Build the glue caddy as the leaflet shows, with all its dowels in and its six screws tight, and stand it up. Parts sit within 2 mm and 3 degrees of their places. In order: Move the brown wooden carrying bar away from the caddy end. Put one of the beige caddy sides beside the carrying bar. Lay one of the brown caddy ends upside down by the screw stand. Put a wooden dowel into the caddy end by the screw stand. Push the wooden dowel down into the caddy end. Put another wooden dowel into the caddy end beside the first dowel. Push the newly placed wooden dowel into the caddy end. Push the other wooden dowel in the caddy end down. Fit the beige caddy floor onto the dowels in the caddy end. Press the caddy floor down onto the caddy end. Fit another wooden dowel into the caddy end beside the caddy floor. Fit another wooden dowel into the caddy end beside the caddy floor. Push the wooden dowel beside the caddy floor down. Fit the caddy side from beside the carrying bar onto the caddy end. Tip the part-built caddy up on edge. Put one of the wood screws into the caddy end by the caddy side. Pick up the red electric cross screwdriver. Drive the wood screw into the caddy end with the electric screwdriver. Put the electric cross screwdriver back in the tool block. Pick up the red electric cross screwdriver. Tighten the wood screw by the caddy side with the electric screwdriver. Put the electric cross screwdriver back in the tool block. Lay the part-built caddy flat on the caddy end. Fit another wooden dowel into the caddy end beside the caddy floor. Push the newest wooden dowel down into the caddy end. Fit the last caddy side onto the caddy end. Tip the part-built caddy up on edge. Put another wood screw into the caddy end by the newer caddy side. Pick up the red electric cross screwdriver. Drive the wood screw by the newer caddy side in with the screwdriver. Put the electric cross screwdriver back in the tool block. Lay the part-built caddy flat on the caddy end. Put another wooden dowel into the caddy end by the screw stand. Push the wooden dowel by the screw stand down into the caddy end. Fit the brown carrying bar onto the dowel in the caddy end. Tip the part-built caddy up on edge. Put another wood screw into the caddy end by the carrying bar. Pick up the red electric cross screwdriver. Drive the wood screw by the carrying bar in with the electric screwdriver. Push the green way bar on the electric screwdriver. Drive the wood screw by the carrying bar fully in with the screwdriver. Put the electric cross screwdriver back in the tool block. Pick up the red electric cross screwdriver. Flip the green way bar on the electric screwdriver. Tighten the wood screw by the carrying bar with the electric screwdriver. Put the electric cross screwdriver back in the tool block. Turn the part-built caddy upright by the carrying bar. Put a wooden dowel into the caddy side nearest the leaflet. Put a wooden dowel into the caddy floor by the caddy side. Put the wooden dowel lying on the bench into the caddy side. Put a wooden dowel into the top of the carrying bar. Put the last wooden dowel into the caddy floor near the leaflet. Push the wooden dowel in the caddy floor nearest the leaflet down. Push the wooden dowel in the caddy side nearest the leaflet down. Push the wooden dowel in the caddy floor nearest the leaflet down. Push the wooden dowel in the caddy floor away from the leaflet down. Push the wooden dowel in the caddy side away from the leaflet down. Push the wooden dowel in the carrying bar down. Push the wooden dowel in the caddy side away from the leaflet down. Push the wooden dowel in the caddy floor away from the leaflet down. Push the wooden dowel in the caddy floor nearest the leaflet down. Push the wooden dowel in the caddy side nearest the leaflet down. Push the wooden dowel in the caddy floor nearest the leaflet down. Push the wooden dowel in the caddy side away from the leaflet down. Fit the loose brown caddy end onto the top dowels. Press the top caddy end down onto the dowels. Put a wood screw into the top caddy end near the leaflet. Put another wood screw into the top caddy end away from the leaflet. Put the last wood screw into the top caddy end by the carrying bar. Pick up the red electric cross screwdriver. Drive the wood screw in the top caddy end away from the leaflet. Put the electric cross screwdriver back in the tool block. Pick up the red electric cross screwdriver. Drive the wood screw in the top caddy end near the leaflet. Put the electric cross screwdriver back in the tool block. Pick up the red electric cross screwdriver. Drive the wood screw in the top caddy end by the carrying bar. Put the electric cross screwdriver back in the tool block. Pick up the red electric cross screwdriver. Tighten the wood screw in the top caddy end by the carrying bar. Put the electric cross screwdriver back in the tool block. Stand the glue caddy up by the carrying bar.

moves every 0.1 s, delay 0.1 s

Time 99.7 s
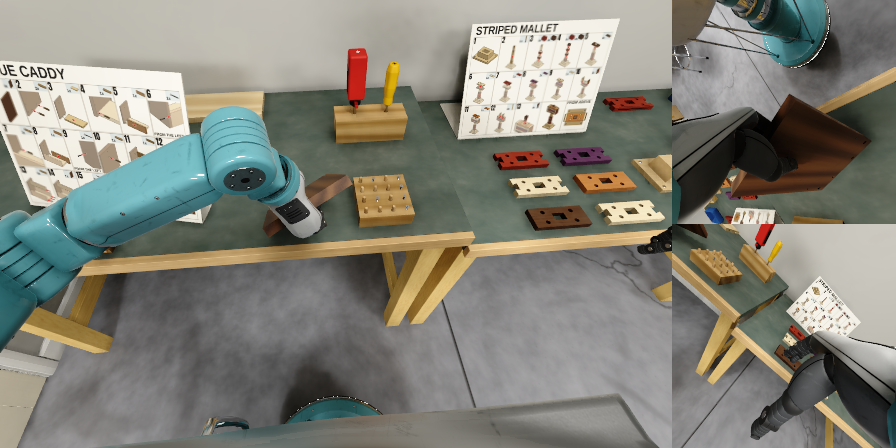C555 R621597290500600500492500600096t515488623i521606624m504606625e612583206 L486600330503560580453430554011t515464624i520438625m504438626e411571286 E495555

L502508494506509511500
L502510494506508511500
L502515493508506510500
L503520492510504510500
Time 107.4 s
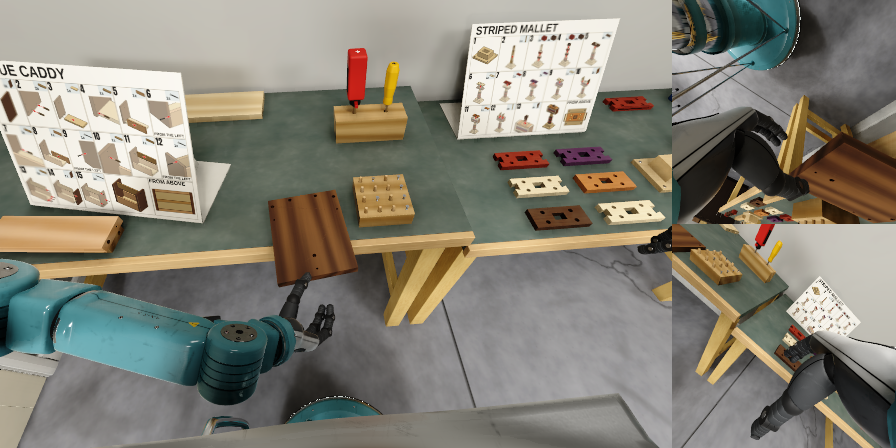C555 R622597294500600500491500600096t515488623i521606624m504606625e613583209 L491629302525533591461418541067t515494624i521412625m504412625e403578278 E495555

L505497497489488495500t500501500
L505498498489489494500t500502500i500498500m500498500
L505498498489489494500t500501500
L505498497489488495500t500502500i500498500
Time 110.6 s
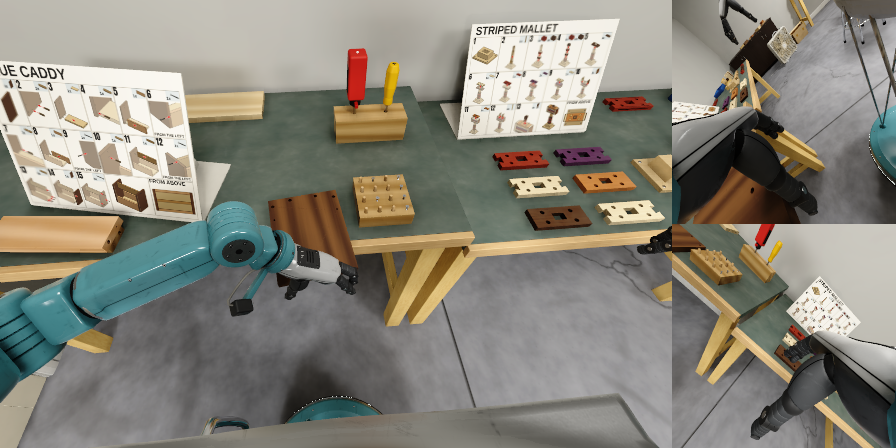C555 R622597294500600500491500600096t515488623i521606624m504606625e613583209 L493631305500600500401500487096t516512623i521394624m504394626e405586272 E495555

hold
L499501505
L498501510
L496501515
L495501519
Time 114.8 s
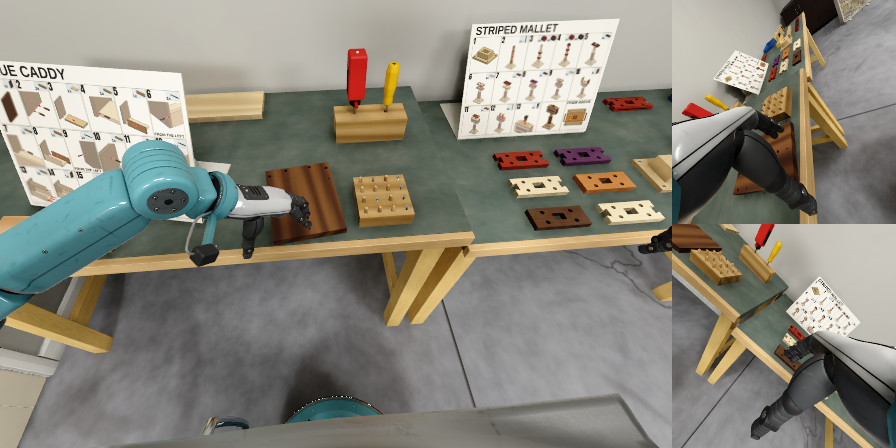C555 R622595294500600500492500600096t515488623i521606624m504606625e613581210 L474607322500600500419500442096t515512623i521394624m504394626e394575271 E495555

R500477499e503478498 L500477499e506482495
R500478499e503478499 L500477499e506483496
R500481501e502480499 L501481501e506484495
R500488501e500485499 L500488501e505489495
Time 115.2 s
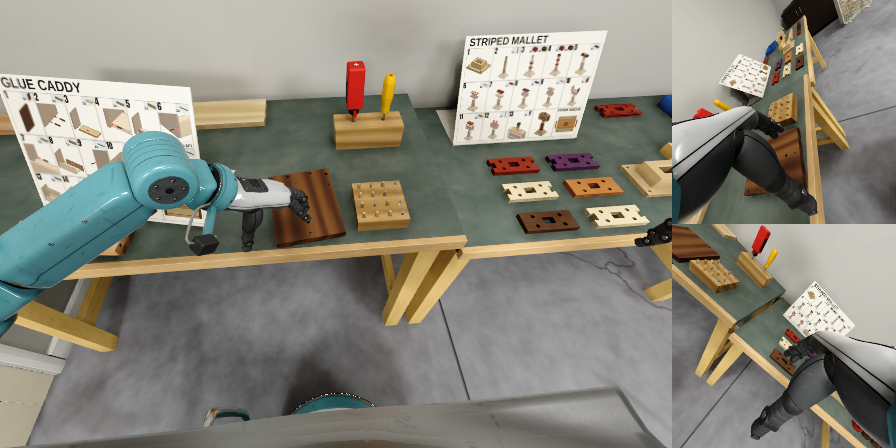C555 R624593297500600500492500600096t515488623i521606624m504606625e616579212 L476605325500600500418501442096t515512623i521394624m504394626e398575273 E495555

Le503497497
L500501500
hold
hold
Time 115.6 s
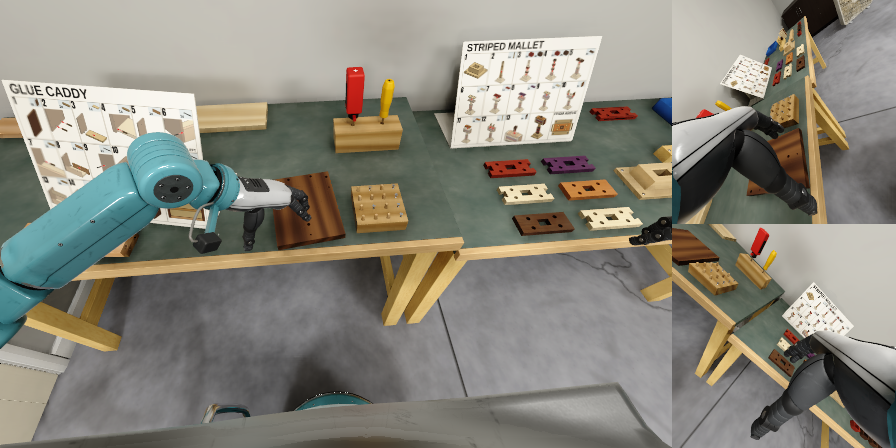C555 R623598296500600500492500600096t515488623i521606624m504606625e615583211 L475610325500600500418500443096t515512623i521394624m504394626e398580272 E495555

hold
B502501500
B512505500
B527510500
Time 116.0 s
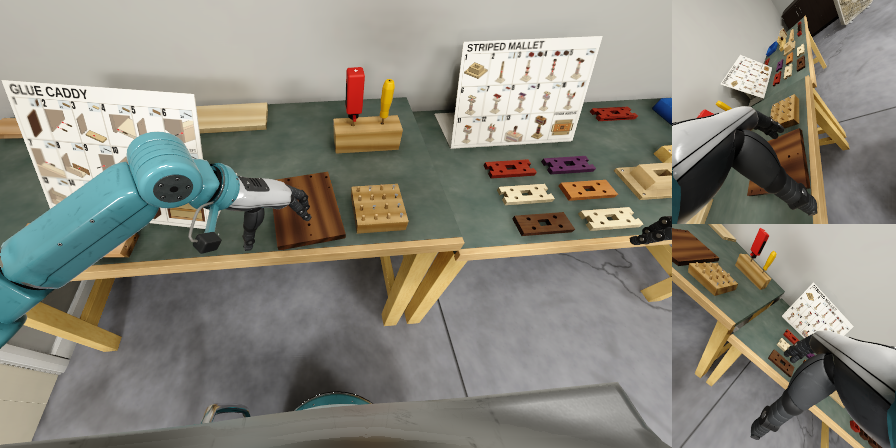C555 R623597297500600501492499600096t515488623i521606624m504606625e614583213 L475610326500600501418501443096t515512623i521394624m504394626e397580274 E495555

L498501503499500500500 B540515500
B547517500
L500500501 B546517500
B539515500
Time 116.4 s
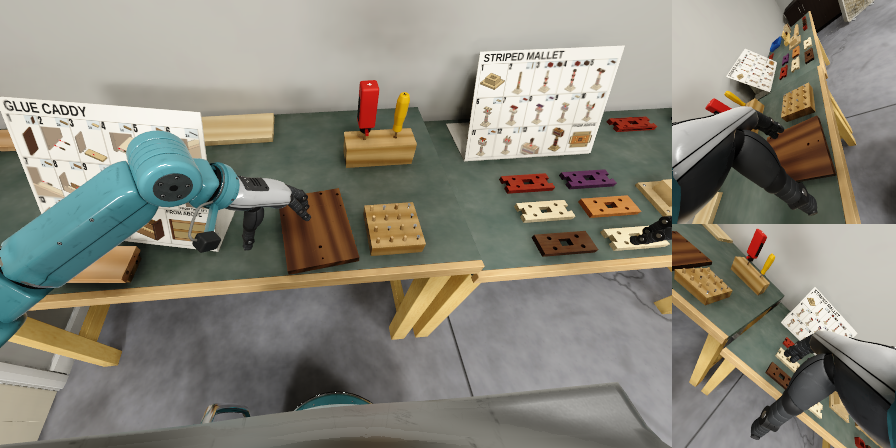C555 R620602304500600500490500600096t515488623i521606624m504606625e615588216 L471615330500600500419500441096t515512623i521394624m504394626e397585272 E495555

B527510500
B512504500
hold
hold
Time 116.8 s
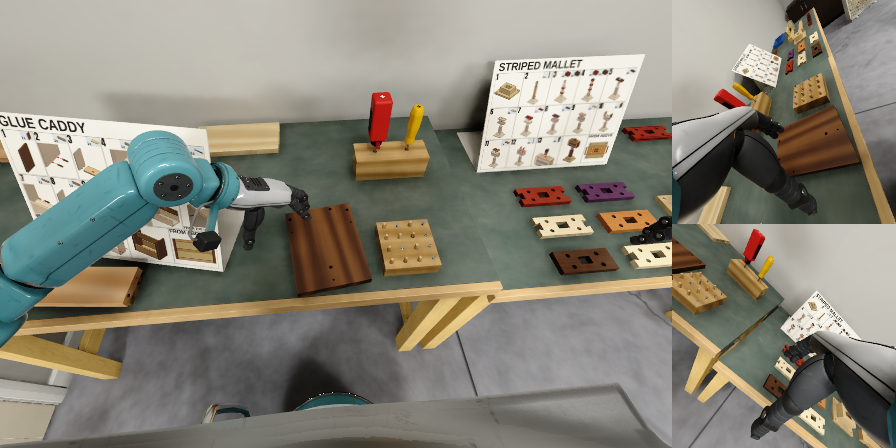C556 R626601295500600500491500600096t515488623i521606624m504606625e619587210 L478614322500600499419500441096t515512623i521394624m504394626e401584268 E495555

L500500499
hold
hold
hold
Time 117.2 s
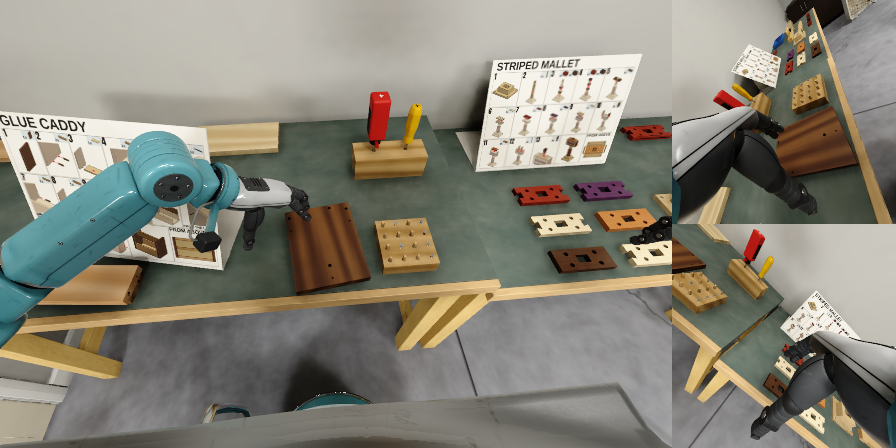C555 R622598293500600500491500600096t515488623i521606624m504606625e615584208 L473611320500600500419500442096t515512623i521394624m504394626e397581266 E495555

hold
hold
Ri501500500m501500500
Ri502500500
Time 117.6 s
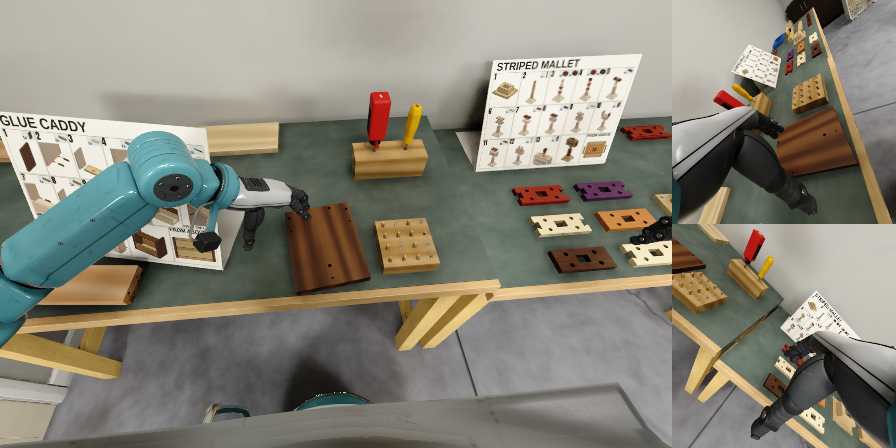C555 R621598293500600500491500600096t515488623i523605624m505606625e615584208 L473611320500600500419500442096t515512623i521394624m504394626e397581266 E495555

Ri502500500m502500500
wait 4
R492501504t500501501i501499501m500498500 L496501496500497500500t500498501i500503501m500503500
R482502508t500502501i500495501m500497500 L491503491500493500500t500493502
R473504513t500505501i500495501m500495500 L486505485500489500500t500492501i500504501m500504499
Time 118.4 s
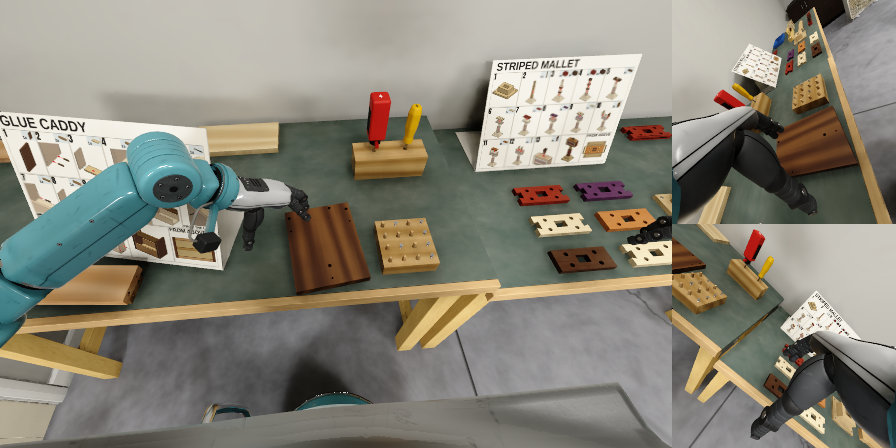C555 R620599294500600500491500600096t515488623i524606624m506606625e615584208 L473611319500600500420500440096t515512623i521395624m504395626e396581265 E495555

R466505517t500510503i500497501m500495501 L482506481500485500500i500508501m500506500
R462505519t500503501i500504499m500498500 L480507480500484500500t500491500i500511500m500511500
R460505518t500504500i501499499m500495500 L479507481500484500500t500496502i500502501m500501501
R460504518i500494499 L478507480500484500500t501481501i499510501m500505500
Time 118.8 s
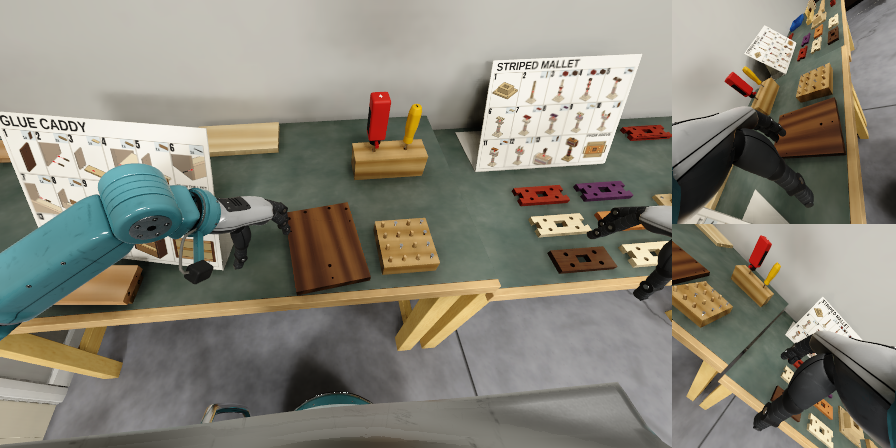C555 R607601300500600500491500600089t515495625i523599626m506600626e616585213 L466613312500600500433500425084t515503625i521405626m504403626e390583256 E495555

R460503517t500504499i500491499m500494500 L479507480500485501500t500504498i500503499
R460502517i500497499m500495500 L483506482500487501500t500501498i500505498m500510499
R459502517t500505500i500496500m500493500 L487504486500490500500t500501498i500504499m500512500
R459504515t500505500i500495500 L491503490500493500500t500493499i500509500m500511500
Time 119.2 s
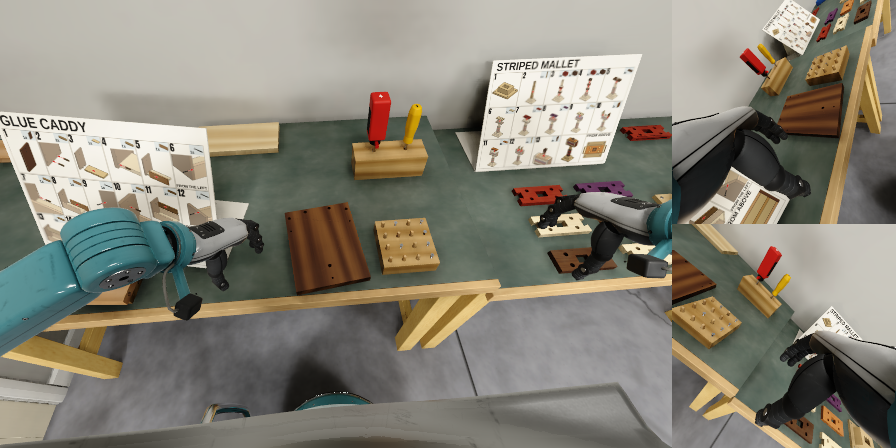C555 R587602308500600500491500600078t515500624i524592625m506593625e620584228 L457616303500600501453501412072t515498625i521411625m504411625e383582243 E495555

R460506512t500508500i500492500m500494500 L495502494500495500500t500490500i500505500m500505500
R459509511t500510500i500495500m500495500 L497501497t500497500i500504500m500503500
R459513510t500506500i500495500m500493500 Lt500496500i500502500
R460515508t500509500i500495500m500494500 Lt500496500i500503500m500502500
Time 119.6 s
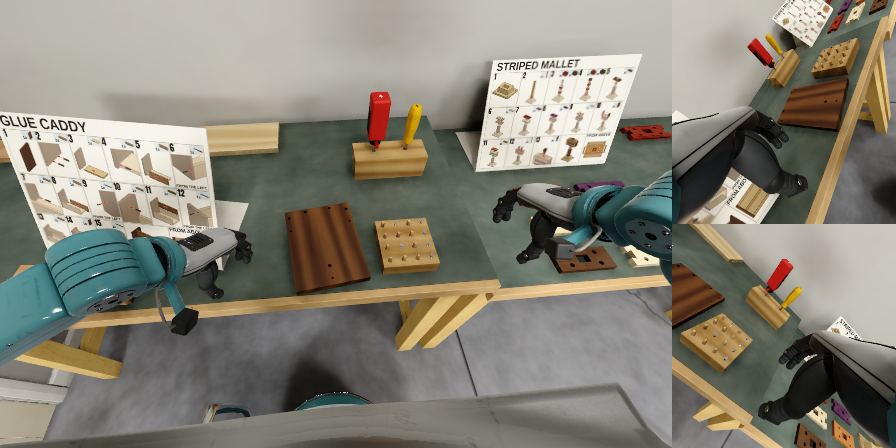C555 R572605313501600500491500600063t515507624i524585625m506587625e618586240 L454617300500600501459501409056t515490625i521418626m504418625e382582241 E495555

R462515507t500506500i500493500m500493500 Lt501483498i500511499m500506499
R462516507t500510500 Lt500500499i500501500m500501500
R461517508t500505500i500493500m500493500 Lt500503500i500497500m500498500
R461516508t500508500m500489500
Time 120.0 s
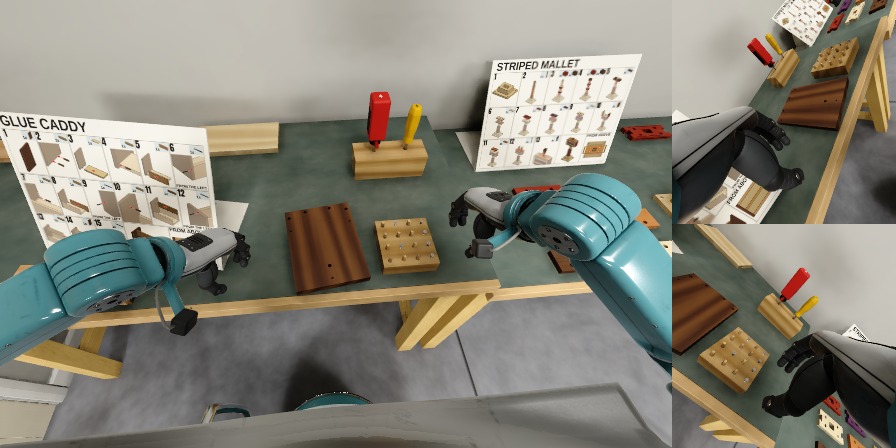C555 R555611316500600500491500600047t515516624i523578625m506579626e608594250 L454617300500600501459501409041t516480624i521425625m504423625e382582241 E495555

R464515506t500505500i500493500m500493500
R469512505m500494500
R475510504t500504500i500495500m500494500
R483508502t500504500i500495500
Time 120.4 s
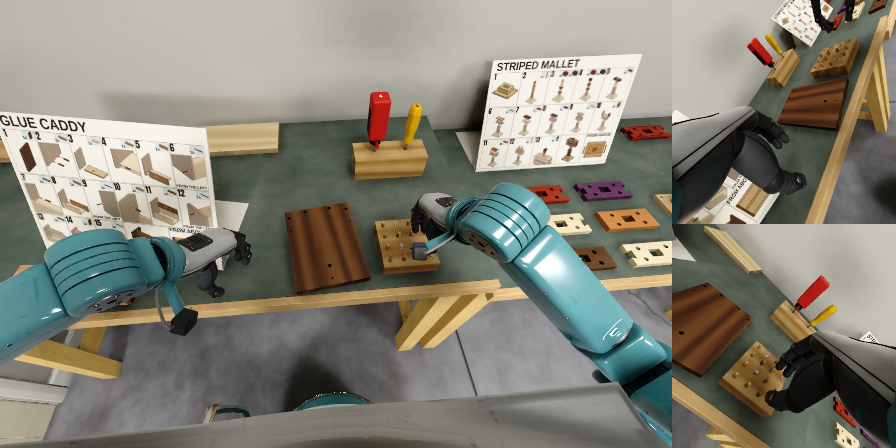C555 R538618319500600500491500600031t515524625i523570625m506569626e593602257 L454617300500600501459501409052t515486624i521420625m504419625e382582241 E495555

R490505501t500505500i500496500
R495503500t500510498i500495499m500495498
Rt501518494i499491497m500491496
R500500500t500499500i501500500m500501500
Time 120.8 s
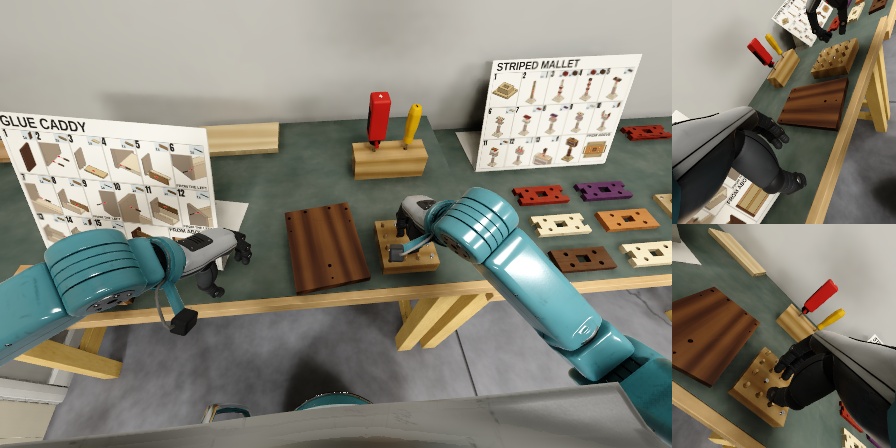C555 R534620320500600500491500600020t516529624i523565625m506564625e590603257 L454617300500600501459501409052t515486624i521420625m504419625e382582241 E495555

Ri501503501
hold
hold
E504506
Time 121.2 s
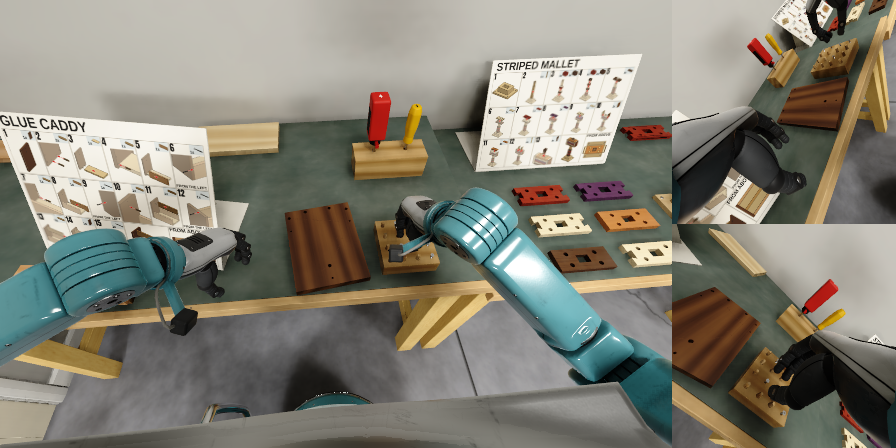C555 R534620320500600500491500600020t515529624i524565625m506564625e590603257 L454617300500600501459501409052t515486624i521420625m504419625e382582241 E495555

E513519
E521530
E519527
hold
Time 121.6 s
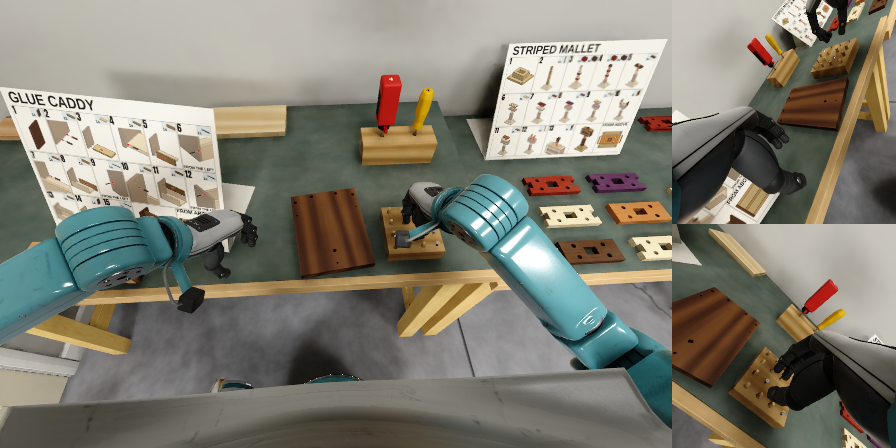C558 R537619320500600500494500600021t515529624i524565625m506565625e591602255 L457616302500600501456501410052t515486624i521420625m504419625e383581245 E498560

hold
hold
hold
hold
hold
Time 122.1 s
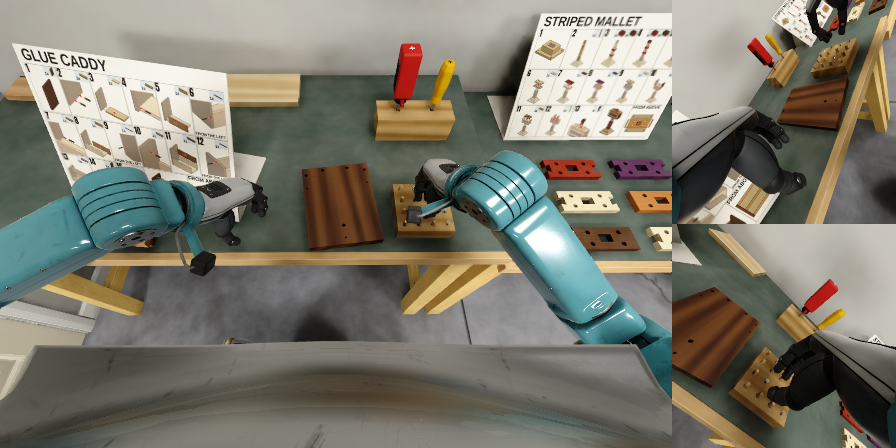C562 R542621325500600500499500600021t515529624i524565625m506565625e593604258 L461618312500600501451501413052t515486624i521420625m504419625e384583259 E500562

R499503500t500501500
R497507500t500502500i500498500m500499500
R494512501t500506499i499498499m500498499
R493516501t500502500i500498500m500498500
R492518501t500505499i499498500m500498500
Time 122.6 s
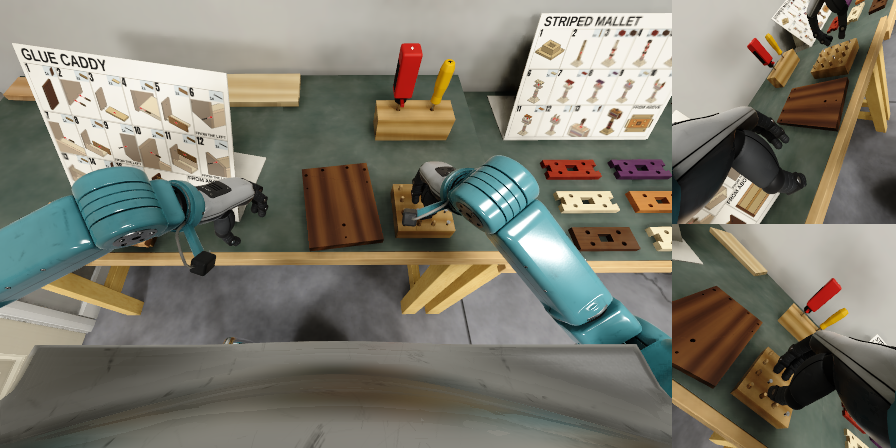C562 R540625326500600500499500600016t516532624i524563625m506563625e592605257 L461618312500600501451501413052t515486624i521420625m504419625e384583259 E500562

R492517500t501513496i499494499m500494498
R493514500t500499500i499500500m501500500
R495511499500499500500t500504499i500497499m500497499
R497507500t499492502i501503501m500503501
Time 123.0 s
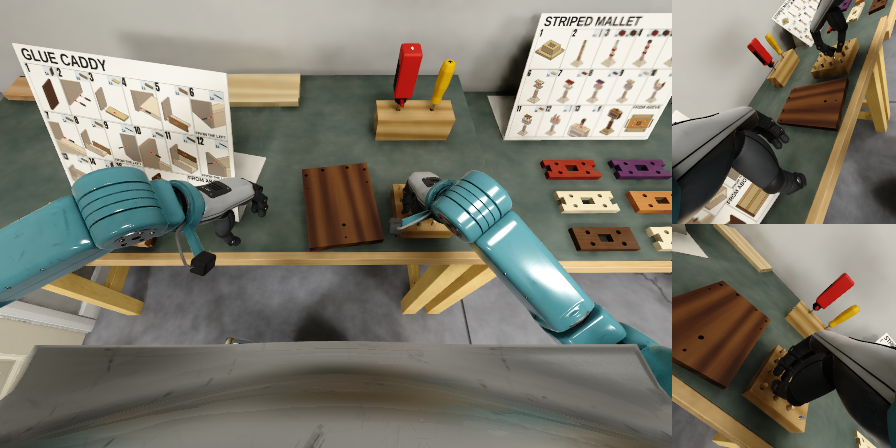C562 R537631326500600500499500600005t516539622i523559624m506559624e590606256 L461618312500600501451501413052t515486624i521420625m504419625e384583259 E500562

R498505500t500501500i500499500m500499500
Rt501508498i500496499m500496499
Rt501513496i499493498m500493498
Rt499495502i501502501m500502501
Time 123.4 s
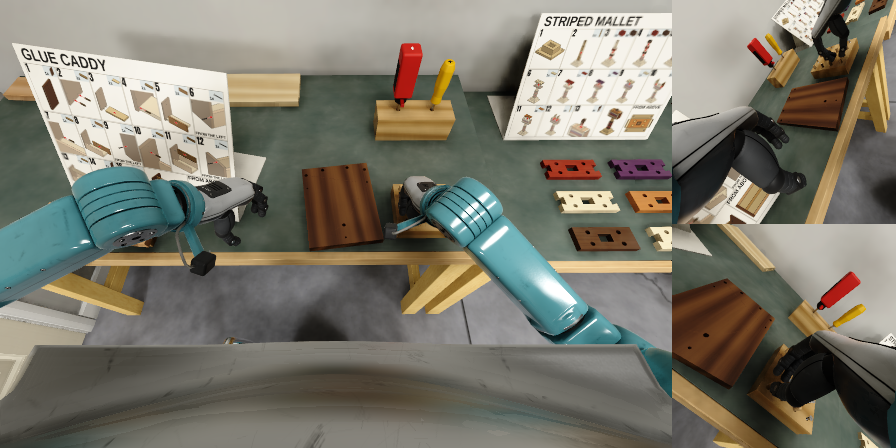C562 R536633326500600500498500600002t516541622i523558624m506558624e589606255 L461618312500600501451501413052t515486624i521420625m504419625e384583259 E500562

hold
hold
hold
Rt500498500
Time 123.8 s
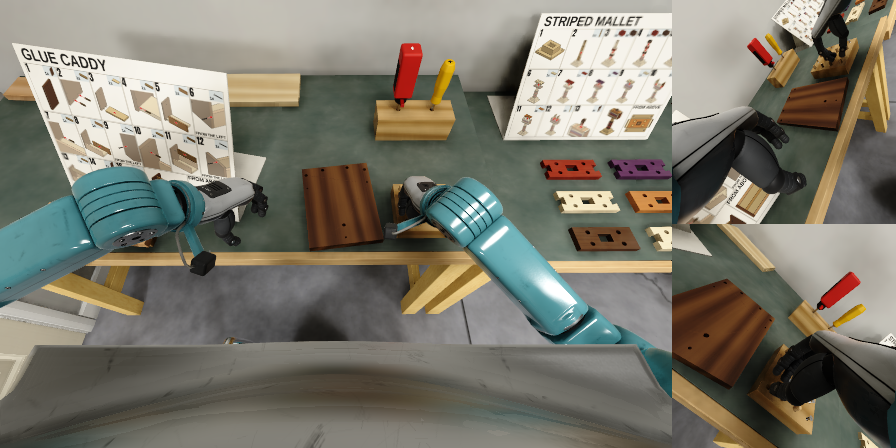C562 R536633326500600500498500600011t515534624i524560625m506561625e589606255 L461618312500600501451501413052t515486624i521420625m504419625e384583259 E500562

hold
hold
R499504500
R499509500
R499511500
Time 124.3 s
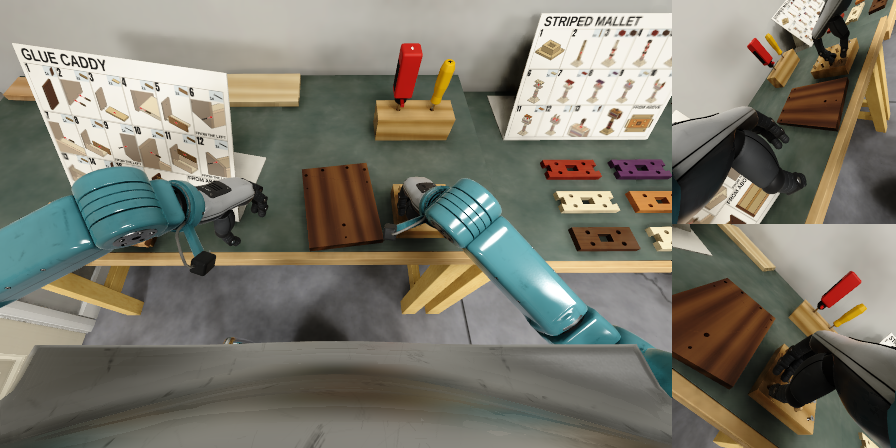C562 R536635326500600500498500600013t515533624i524561625m506561625e589607254 L461618312500600501451501413052t515486624i521420625m504419625e384583259 E500562

R500510500
R500506500
hold
hold
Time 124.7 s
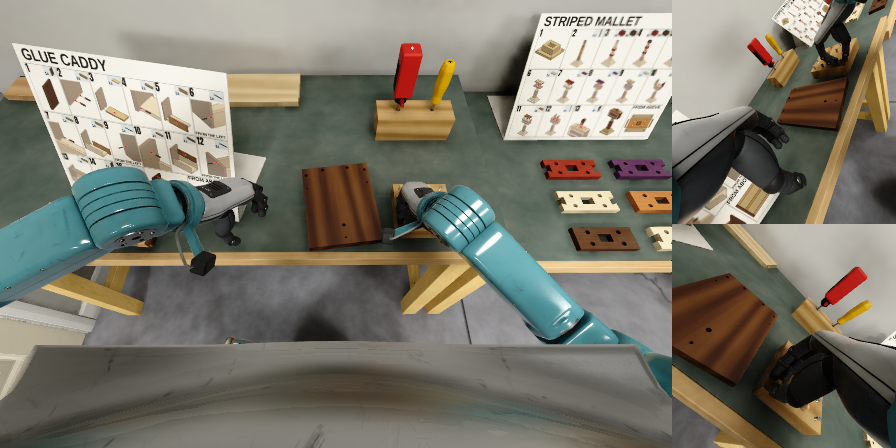C562 R536637326500600500498500600013t515532624i524561625m506561625e589607253 L461618312500600501451501413052t515486624i521420625m504419625e384583259 E500562

Rt500502500i500498500m500499500
Rt500505500i500495500m500496500
Ri500495500
Rt500506500i500494500m500496500
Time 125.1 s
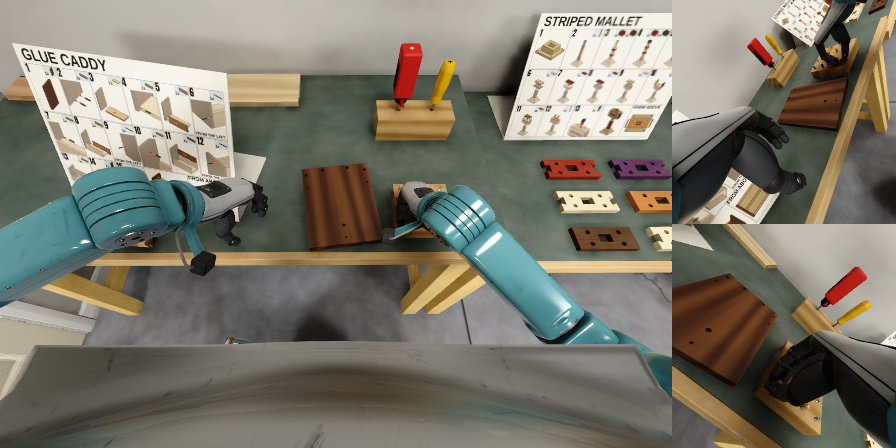C562 R536637326500600500498500600009t515534625i524558626m506559625e589607253 L461618312500600501451501413052t515486624i521420625m504419625e384583259 E500562

R500501500t501501500i500494500m500496501
Rm500496500
Rm500495500
Rt501508498i499497499m500498499
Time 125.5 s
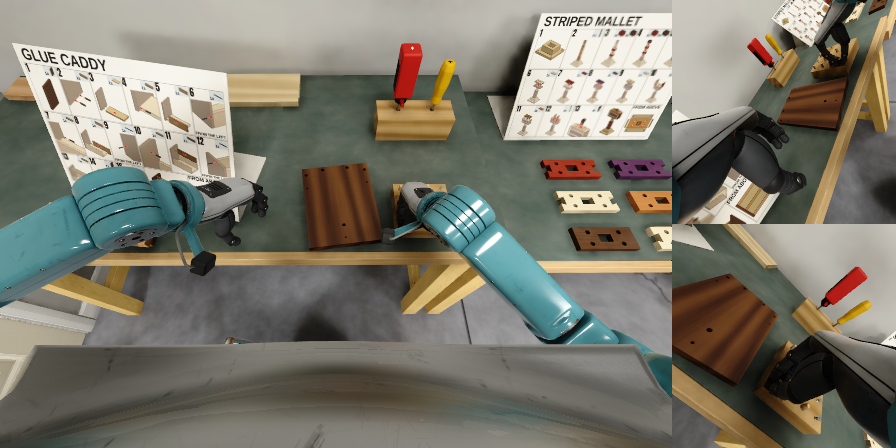C562 R536637326500600500498500600002t515535625i524551626m506553625e589607253 L461618312500600501451501413052t515486624i521420625m504419625e384583259 E500562

Rt501510497i499497498m500499498
hold
R500500501
R500498501t501507498
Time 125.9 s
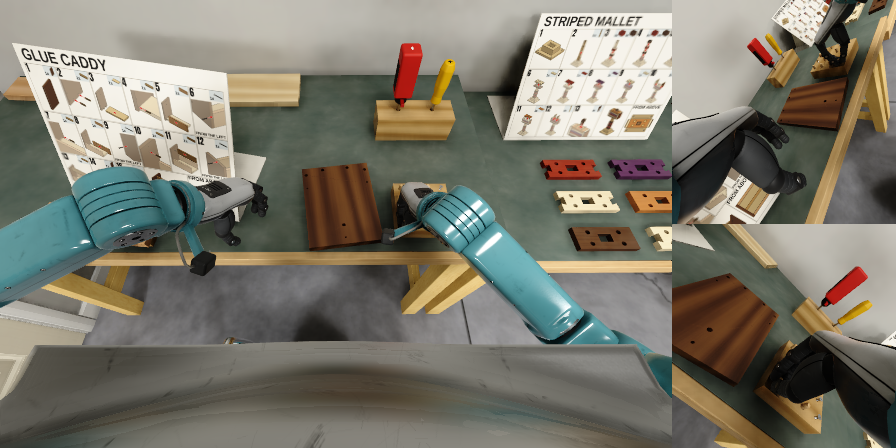C562 R536637326500600500498500600000t515539624i524550624m506554624e589607253 L461618312500600501451501413052t515486624i521420625m504419625e384583259 E500562

R499495501t501507498i499498499m500497499
R500492501t501508498i499497499
R500490500t501509497m500496498
R500490500
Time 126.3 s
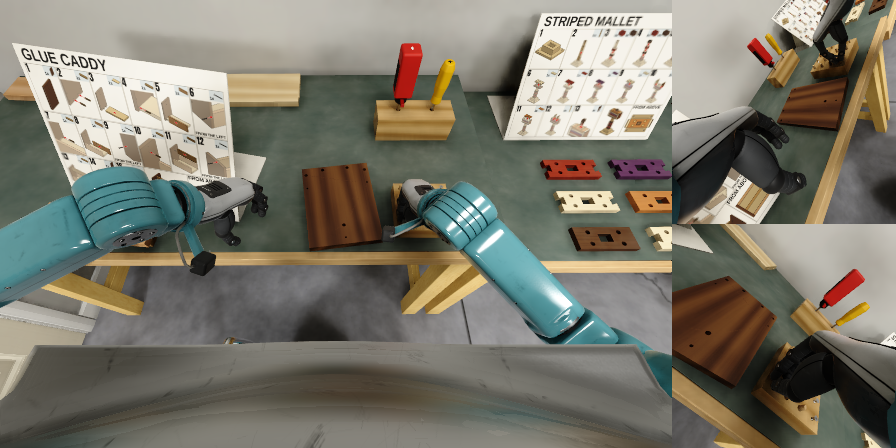C562 R536634326500600500498500600000t516542623i524550624m506554625e589607254 L461618312500600501451501413052t515486624i521420625m504419625e384583259 E500562

R500491500t501509497i498496499m499495498
R500492500t501507498
R500492500t501507497i499496498m499496498
R500494500t501509497i499494498m500495498
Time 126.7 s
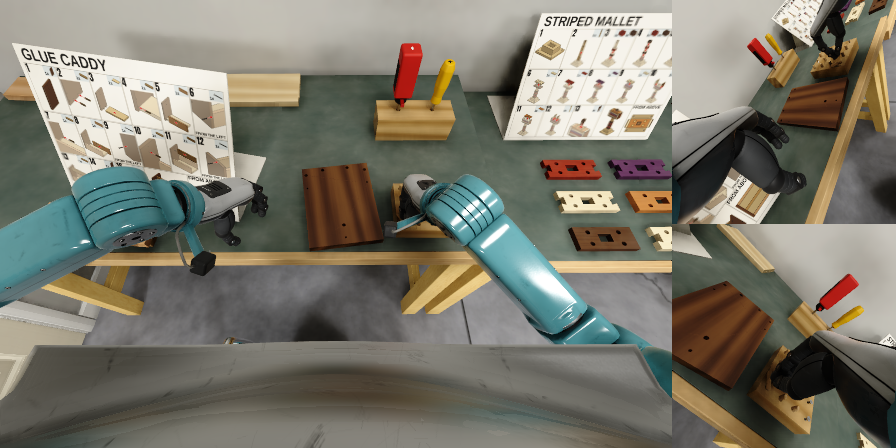C562 R536631326500600500498500600000t515546622i523549625m506552624e589607255 L461618312500600501451501413052t515486624i521420625m504419625e384583259 E500562

R500496499t501509496i499494498
R499497499t502510496i498494498m500495498
Rt502511495i498494497m500494497
R500500500
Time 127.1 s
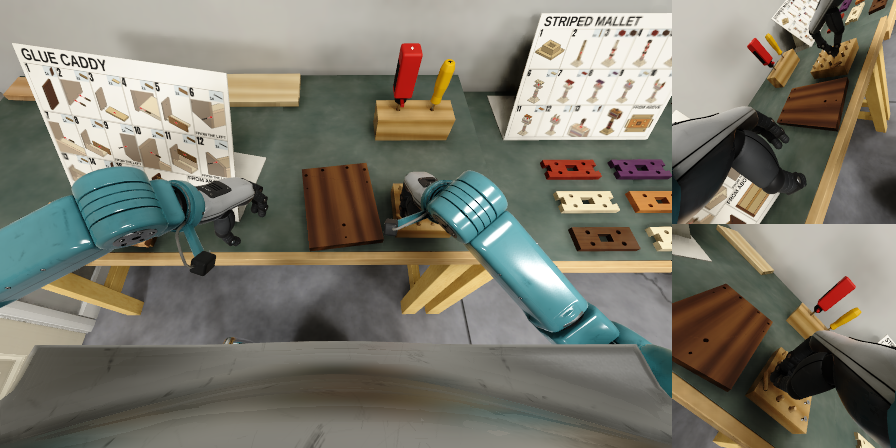C562 R536629325500600500498500600000t515547622i523547624m506551624e589606256 L461618312500600501451501413052t515486624i521420625m504419625e384583259 E500562

hold
R501500500500501500500
hold
Rm499497498
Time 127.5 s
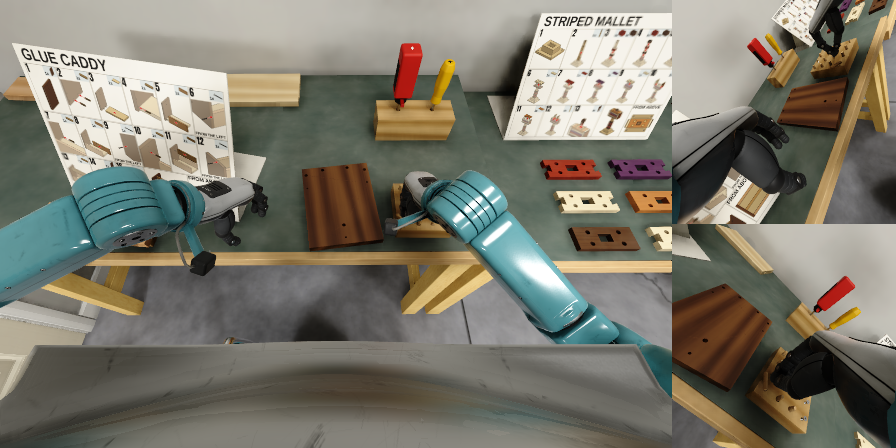C562 R536629325500600500499500600000t516547622i523547624m507551624e588606256 L461618312500600501451501413052t515486624i521420625m504419625e384583259 E500562

Rt501507497i499500500m499496498
Rt500490503i501516504m498491488
Rt499473506i499537505m499487472
Rt497451503i494547501m498491461
Rt499458500i494535497m500500467
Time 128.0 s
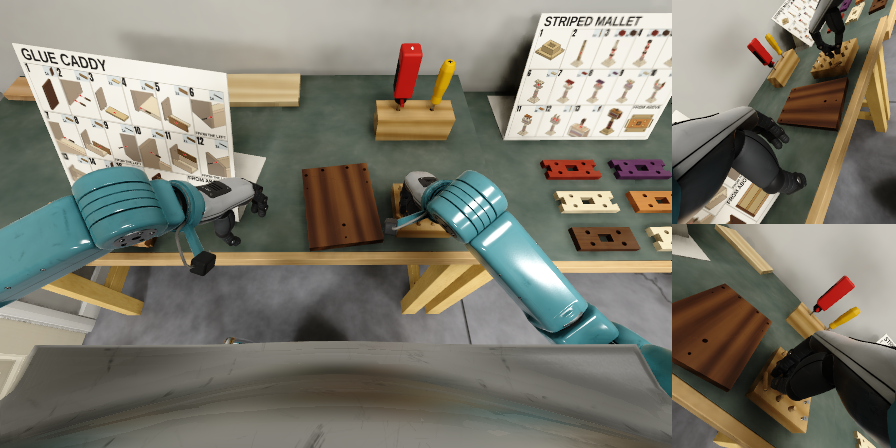C562 R536629325500600500499500600001t517537625i524565628m505543611e588607256 L461618312500600501451501413052t515486624i521420625m504419625e384583259 E500562

Rt501470497i495521496m501504479
Rt501483496i496513496m501503491
Rm501501496
Rt499499500i498501500
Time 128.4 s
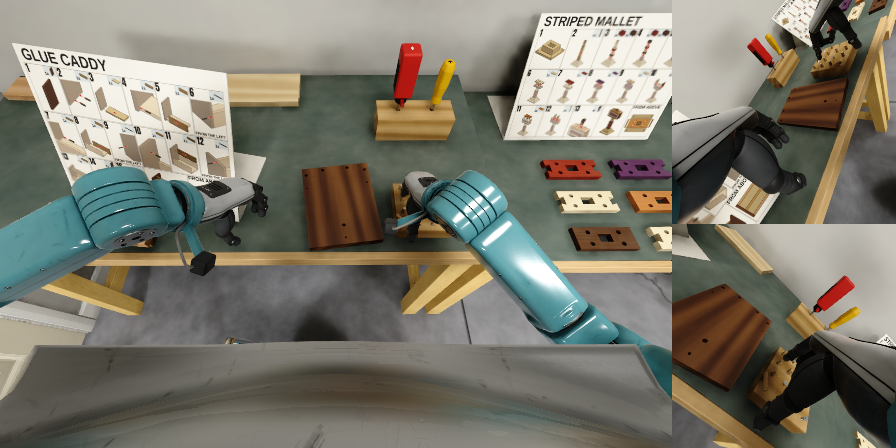C562 R536629325500600500499500600066t516491624i516603625m505543575e588607256 L461618312500600501451501413052t515486624i521420625m504419625e384583259 E500562

Rt500507501i500492501
R502501501t500513501i500489501
R504503501t500513500i500487500
R505503500t500510500i500488500
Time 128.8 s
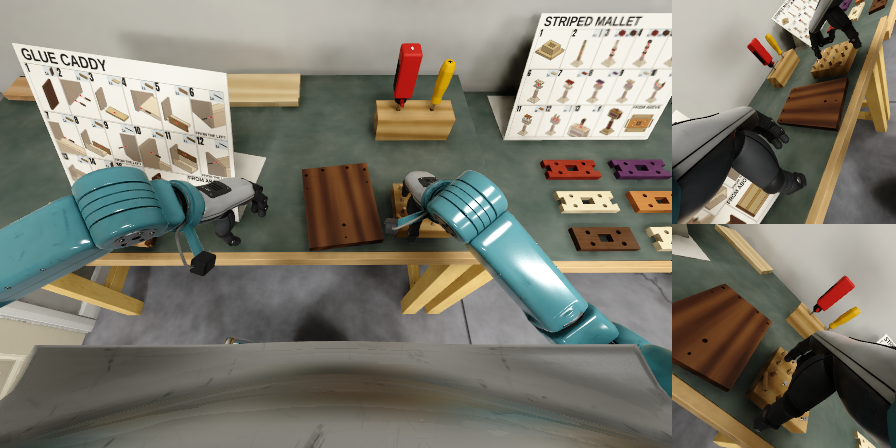C562 R537630326500600500499500600054t515499625i515594625m506543574e589606256 L461618312500600501451501413052t515486624i521420625m504419625e384583259 E500562

R505503500t500511500i500488500
R505503500t500513500i500488500
R506503499t500511500i500488500
R506502500t500510500i500488500
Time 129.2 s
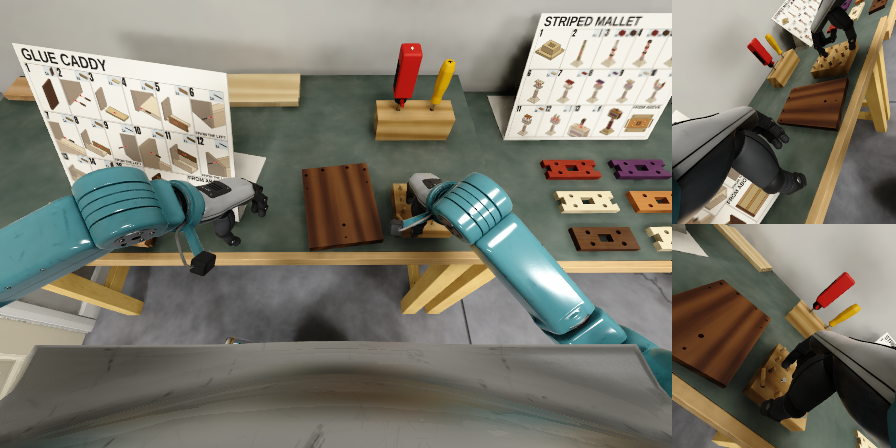C562 R538631326500600500499500600035t515511625i515580625m506543574e590606255 L461618312500600501451501413052t515486624i521420625m504419625e384583259 E500562

R506502500t500509500i500488500
R506504500t500509500i500495500
R506504500t500510500i500494500
R505503500t500502499i500495499
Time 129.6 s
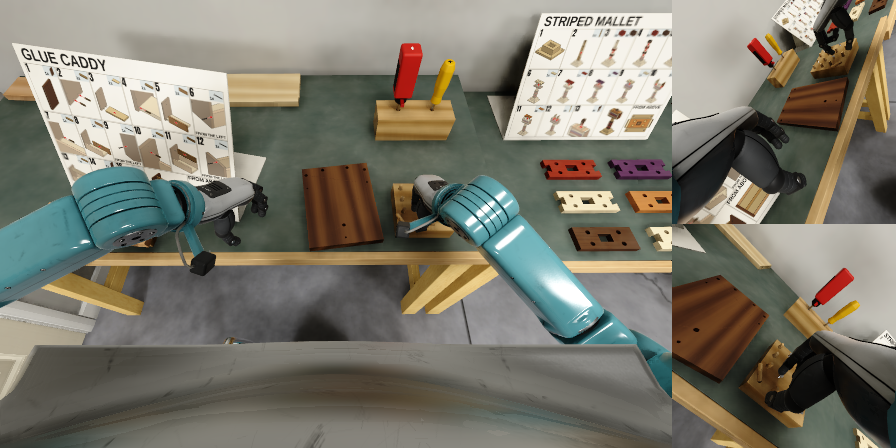C562 R541632326500600500499500600015t515525625i516567626m506543574e593605253 L461618312500600501451501413052t515486624i521420625m504419625e384583259 E500562

R505502500t501507498i501488497m500500498
R504502500t500501500i500499500m500501500
R503502500t500507499i500495499m500500499
Rt500499501i499504502m500500501
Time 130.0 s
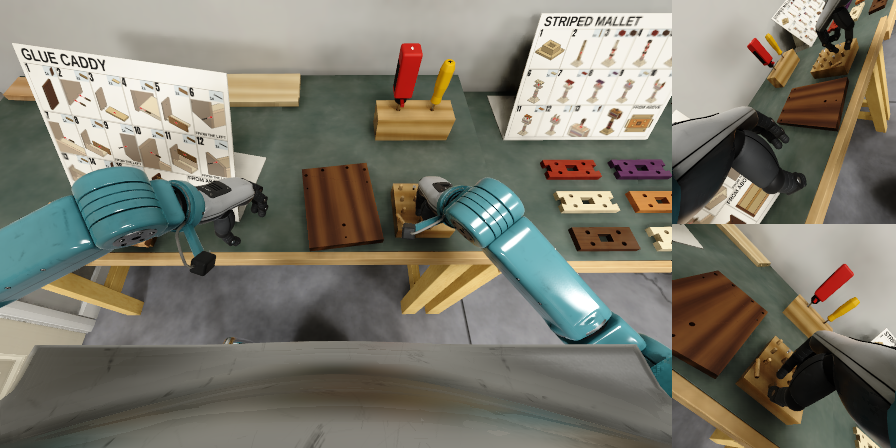C562 R543633326500600500499500600006t516530624i516559624m506543573e594605252 L461618312500600501451501413052t515486624i521420625m504419625e384583259 E500562

R501501500t500502500i500499500
Rt500498501i500504501
Ri500502500
Rt500499500
hold
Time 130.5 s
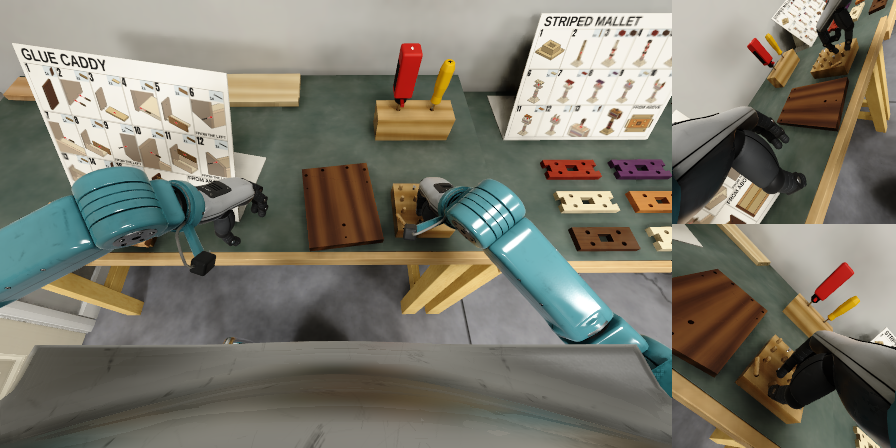C562 R544634326500600500499500600007t515530625i516562625m506543574e595605252 L461618312500600501451501413052t515486624i521420625m504419625e384583259 E500562

R500502500
R501505499
R501508499
R502509499
